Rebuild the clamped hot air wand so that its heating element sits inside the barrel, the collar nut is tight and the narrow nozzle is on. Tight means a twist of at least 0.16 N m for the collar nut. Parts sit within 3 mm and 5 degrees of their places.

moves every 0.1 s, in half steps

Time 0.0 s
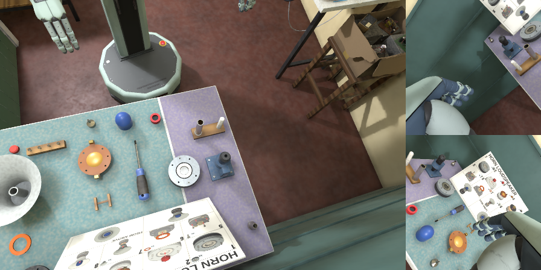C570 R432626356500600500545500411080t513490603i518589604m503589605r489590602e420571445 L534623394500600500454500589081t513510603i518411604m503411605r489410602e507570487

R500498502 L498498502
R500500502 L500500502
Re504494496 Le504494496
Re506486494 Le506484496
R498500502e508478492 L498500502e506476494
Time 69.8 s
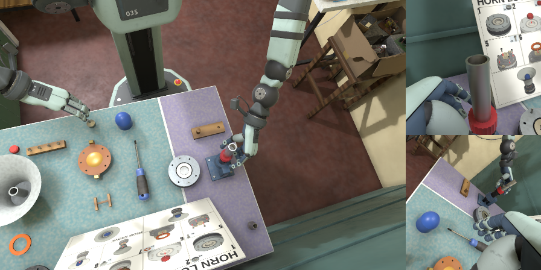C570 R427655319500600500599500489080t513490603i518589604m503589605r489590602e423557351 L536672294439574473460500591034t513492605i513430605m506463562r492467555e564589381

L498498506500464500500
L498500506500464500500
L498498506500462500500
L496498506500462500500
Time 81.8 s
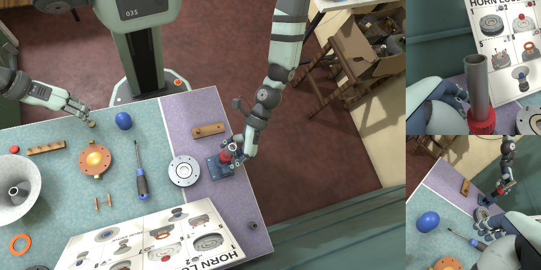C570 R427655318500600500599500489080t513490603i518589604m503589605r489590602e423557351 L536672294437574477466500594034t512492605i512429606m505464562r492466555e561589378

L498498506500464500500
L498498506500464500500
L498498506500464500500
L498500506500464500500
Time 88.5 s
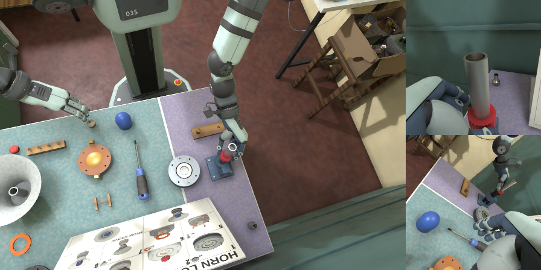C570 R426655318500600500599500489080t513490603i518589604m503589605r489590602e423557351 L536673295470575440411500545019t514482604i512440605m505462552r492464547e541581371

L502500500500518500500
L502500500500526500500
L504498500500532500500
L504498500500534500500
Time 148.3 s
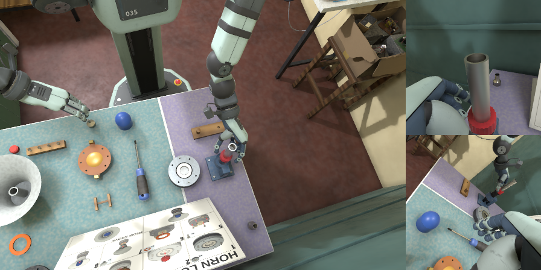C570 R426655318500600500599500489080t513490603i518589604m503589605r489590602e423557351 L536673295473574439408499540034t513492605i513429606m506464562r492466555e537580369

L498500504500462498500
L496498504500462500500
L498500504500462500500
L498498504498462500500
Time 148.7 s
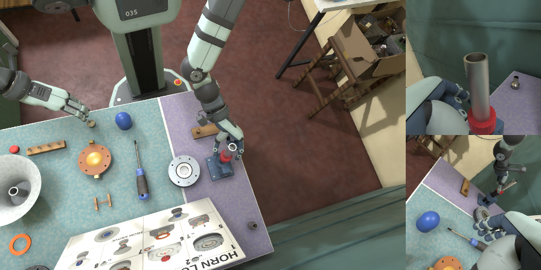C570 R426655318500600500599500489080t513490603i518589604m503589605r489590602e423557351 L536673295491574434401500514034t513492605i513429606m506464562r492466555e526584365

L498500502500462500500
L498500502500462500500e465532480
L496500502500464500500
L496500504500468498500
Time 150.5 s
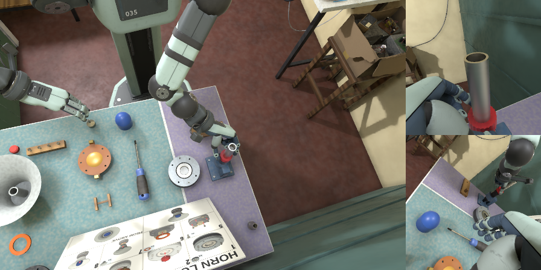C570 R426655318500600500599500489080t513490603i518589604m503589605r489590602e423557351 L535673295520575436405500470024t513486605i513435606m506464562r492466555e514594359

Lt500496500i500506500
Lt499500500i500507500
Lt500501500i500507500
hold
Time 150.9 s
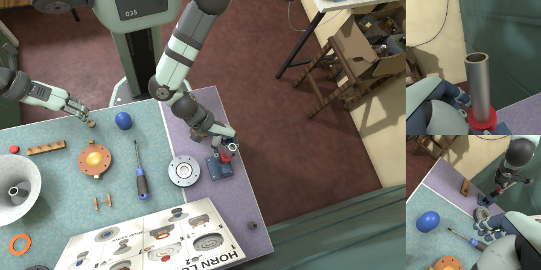C570 R426655318500600500599500489080t513490603i518589604m503589605r489590602e423557351 L535673295520575436405500470022t513486605i513441606m506464562r492466555e514594359

Lt501491499i501507498r500500499
Lt501484497i502512496m500500498r500500497
Lt501479495i502517494m500500497
hold
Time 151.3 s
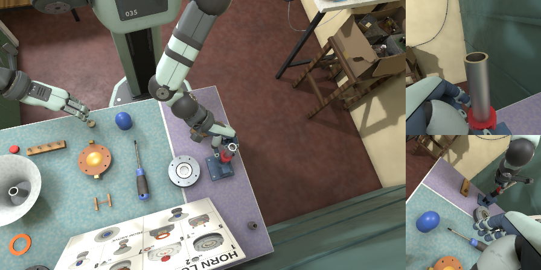C570 R426655318500600500599500489080t513490603i518589604m503589605r489590602e423557351 L535673295520575436405500470019t513484605i513442605m506464560r492466553e514594359

Lm500500497r500500498
Lm500500497r500500498
Lr500500498
hold
Lm500500497r500500498
L502498504500502500500
L502498504498506500500
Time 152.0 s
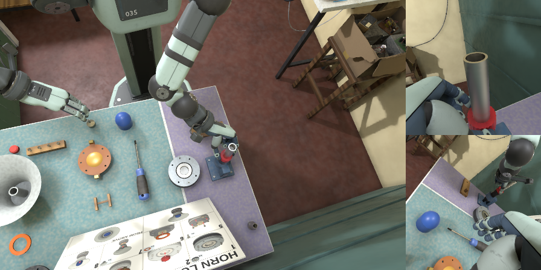C570 R426655318500600500599500489080t513490603i518589604m503589605r489590602e423557351 L535673295520575436404500471019t513484604i512442605m506464555r492466549e514593359

L502498506498510500500t501482496m500499498r500499498
L502496506500512500500
L504496504500516500500
L504496504500522500500
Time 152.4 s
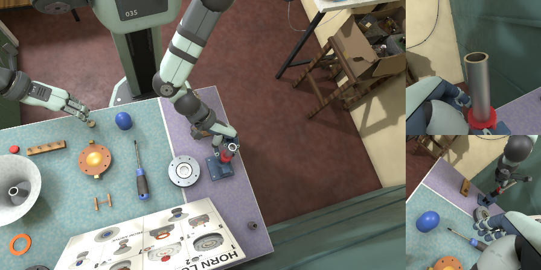C570 R426655318500600500599500489080t513490603i518589604m503589605r489590602e423557351 L535673295514574435402500479019t513484605i512442605m506463553r492465548e516591360

L504496504500526500500i503517495m500499500r500499499
L504496502500528500500
L502496502500528500500
L502496502498528500500
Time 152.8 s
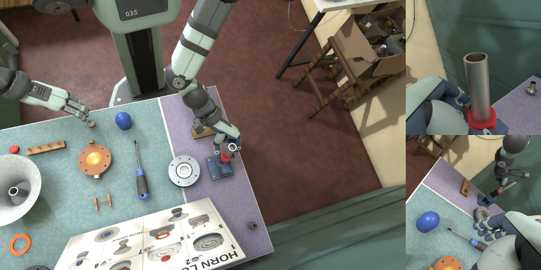C570 R426655318500600500599500489080t513490603i518589604m503589605r489590602e423557351 L536673295502575433400500498020t513484605i513442605m506462553r492464547e522587362

L502498502498528500500
L504498502500526502500
L504498502500526502500
L504498502500528500500
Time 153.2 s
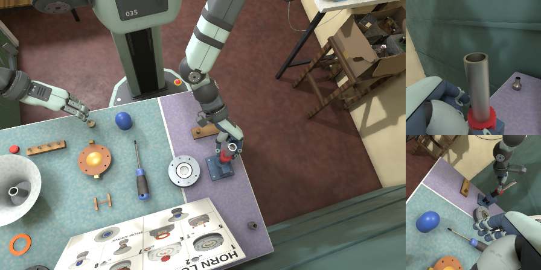C570 R426655318500600500599500489080t513490603i518589604m503589605r489590602e423557351 L536673295488574434401500517020t513484605i513442605m506462553r492464547e528584365

L504498502500528500500
L504498502500528500500
L504498502500528500500
L504498502500524500500
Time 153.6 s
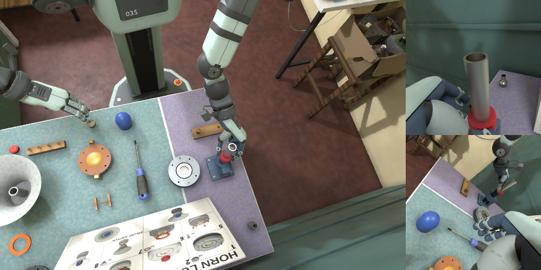C570 R426655318500600500599500489080t513490603i518589604m503589605r489590602e423557351 L536673295476574438407500537020t513484605i513442605m506462553r492464547e536581369

L502498502500516500500
L502498502500512500500
L502498502500510500500
L502498502500510502500
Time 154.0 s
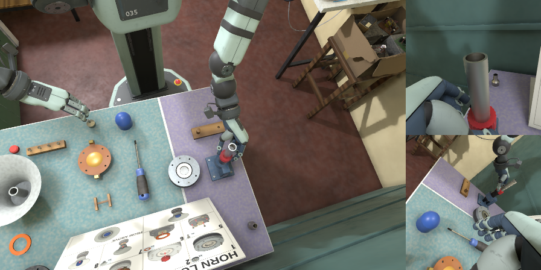C570 R426655318500600500599500489080t513490603i518589604m503589605r489590602e423557351 L536673295470575441411500546020t513484605i513442605m506462553r492464547e540581371

L502498502500508500500
L502498502500512500500
L502500502500520500500
L502500500500526500500
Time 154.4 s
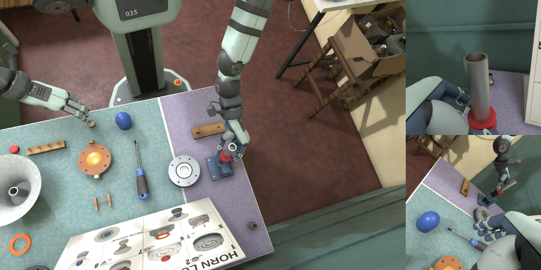C570 R426655318500600500599500489080t513490603i518589604m503589605r489590602e423557351 L536673295464575444416500554020t513484605i513442605m506462553r492464547e544580373

L504498500500528500500
L502498500500524502500
L502498502498518502500
L502498502498512500500
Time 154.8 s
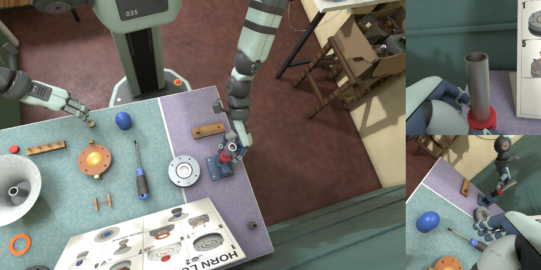C570 R427655318500600500599500489080t513490603i518589604m503589605r489590602e423557351 L536673295455574451426500567020t513484605i513442605m506462553r492464547e550581375

L502498502500510500500
L500498502500508500500
L500498502500508500500
L502498502500514500500
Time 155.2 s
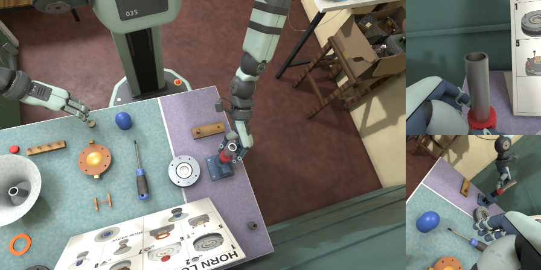C570 R426655318500600500599500489080t513490603i518589604m503589605r489590602e423557351 L536673295452574453431500572020t513484605i513442605m506462553r492464547e552582376

L502498500500520500500
L502498500500526500500
L502498500500528500500
L502498500500528500500
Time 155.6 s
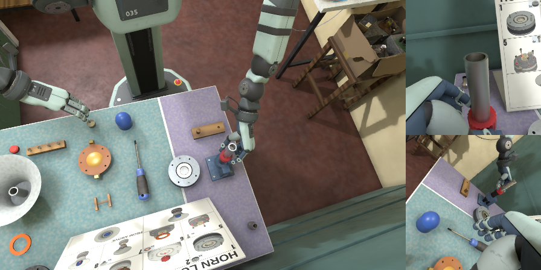C570 R426655318500600500599500489080t513490603i518589604m503589605r489590602e423557351 L536673294445575462444500583020t513484605i513442605m506462553r492464547e556584377

L502498500500528500500
L502498500500528500500
L502498500500526502500
L502498498500526502500
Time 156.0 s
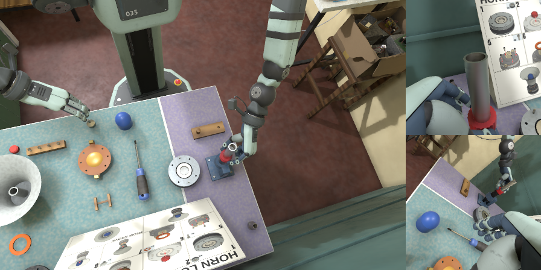C570 R426655318500600500599500489080t513490603i518589604m503589605r489590602e423557351 L536673294438574474461500592020t513484605i513442605m506462553r492464547e559587378

L502498498498528500500
L502498500498528500500
L502498498500526500500
L502498498500526500500
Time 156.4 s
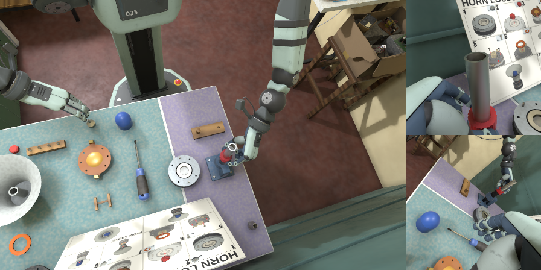C570 R426655318500600500599500489080t513490603i518589604m503589605r489590602e423557351 L536673294434574486480500598020t513484605i513442605m506462553r492464547e561592377

L502498498500528500500
L502498500500528500500
L500498498500526500500
L500498498500526500500
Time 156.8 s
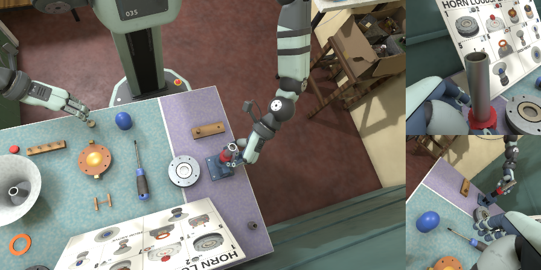C570 R426655318500600500599500489080t513490603i518589604m503589605r489590602e423557351 L536673294433574500500500600020t513484605i513442605m506462553r492464547e562598374

L500498500500528500500
L500498500500528500500t499481495
L498498498500526500500
L498498498500526500500
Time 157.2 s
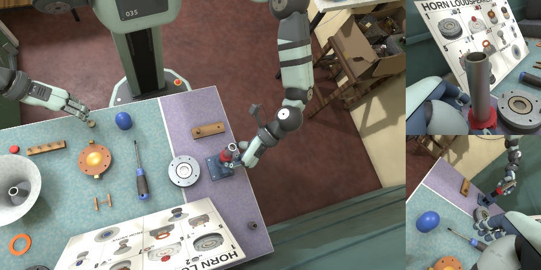C570 R426655318500600500599500489080t513490603i518589604m503589605r489590602e423557351 L536673294435575513519500598020t513484605i513442605m506462553r492464547e562606372

L500498498500528502500
L500498498500526502500
L500498498500522500500
L498498500500520500500
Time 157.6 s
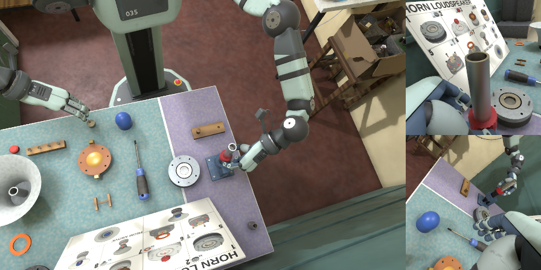C570 R426655319500600500599500489080t513490603i518589604m503589605r489590602e423557351 L536673294438574525537500593020t513484604i513442605m506462553r492464547e561618369

L498498500500516500500
L500498500500510500500
L500496502500506500500
hold
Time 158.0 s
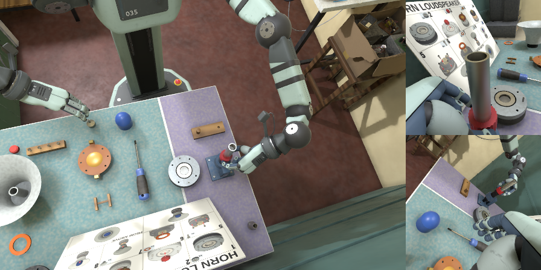C570 R426655319500600500599500489080t513490603i518589604m503589605r489590602e423557351 L536673294441574531545500589019t513483604i513442605m506462553r492464547e559624367

hold
Lt500486497i502513497
Lt500495499i501505499
Lt500501500i500499500
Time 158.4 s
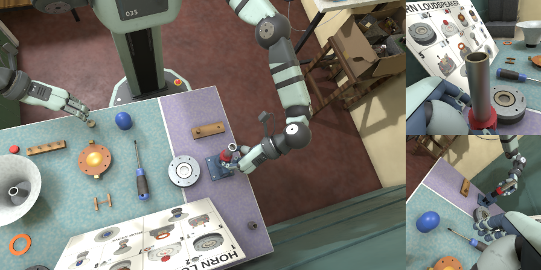C570 R426655318500600500599500489080t513490603i518589604m503589605r489590602e423557351 L536673294441574531546500589020t513484604i513441606m506462553r492464547e559625367

hold
Lt500501500
Li500499500
Lt500503500i500497500
Lt500506500i500492500m500501503r500501502
Lt500509500i500490500m500501506r500502505
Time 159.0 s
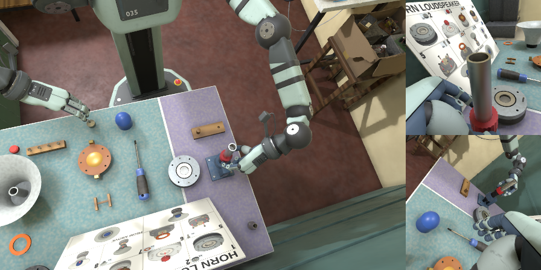C570 R427655318500600500599500489080t513490603i518589604m503589605r489590602e423557351 L536673293441574531546500589026t513488605i513437606m506462553r492464547e559625367

Lt500505500m500502506r500502507
Lt500502500m500501506
Lr500500504
Lm499500503
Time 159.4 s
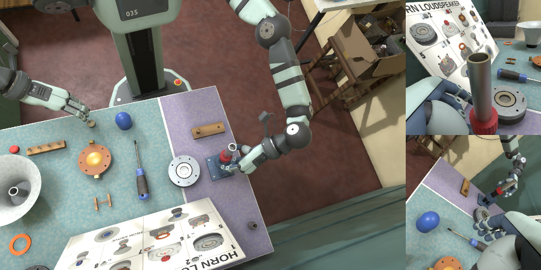C570 R427655318500600500599500489080t513490603i518589604m503589605r489590602e423557351 L536673293440574531546500589034t513493605i513429606m506464561r492466554e559624367

L498498504498498500500
L498500506498494500500r500500501
L500498506500486500500
L500498506500480500500
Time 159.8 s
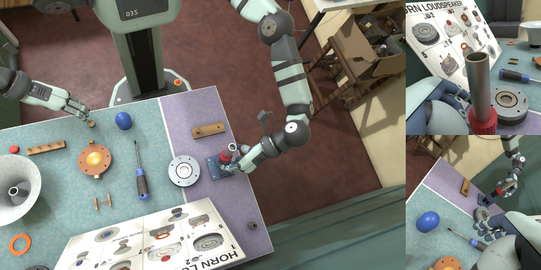C570 R427655318500600500599500489080t513490603i518589604m503589605r489590602e423557351 L536673293439574528541500591034t513493605i513429606m505464562r492466555e560621368

L500498506500472500500
L500500506500466502500
L502500506500464500500
L502500506500464500500
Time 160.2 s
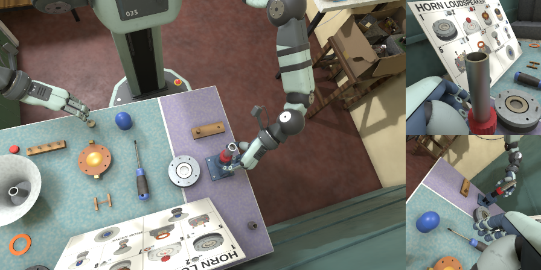C570 R427655319500600500599500489080t513490603i518589604m503589605r489590602e423557351 L536673294434574513520500598034t513493605i513429606m505464562r492466555e562607371

L502498506500464500500
L502498508500462500500
L500498508500462500500
L500498508500464500500
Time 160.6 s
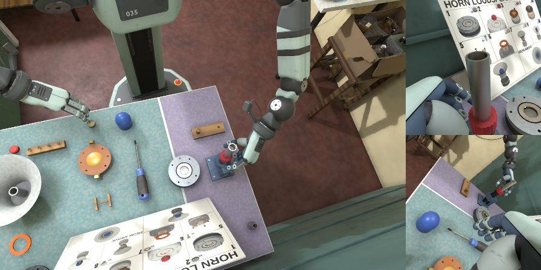C570 R427655318500600500599500489080t513490603i518589604m503589605r489590602e423557351 L536673294433574495493500600034t513493605i513429606m505464562r492466555e560595374

L500498506500464500500
L500498506500464500500
L498498506500464500500
L498498504500464498500
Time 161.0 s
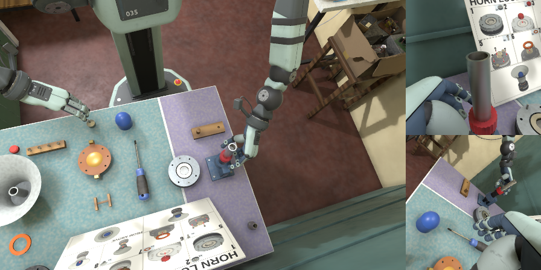C570 R427655318500600500599500489080t513490603i518589604m503589605r489590602e423557351 L536673294436574478467500594034t513493605i513429606m505464562r492466555e558589377

L498498504500462498500
L498500506500462500500
L498498506500464500500
L498498506500464500500
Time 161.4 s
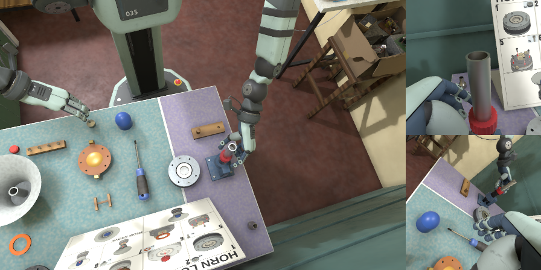C570 R426655318500600500599500489080t513490603i518589604m503589605r489590602e423557351 L536673295444574462443500582034t513493605i513429606m505464562r492466555e554584377

L496498506500464500500
L496500506500464500500
L498500504500462500500
L496500504500462500500
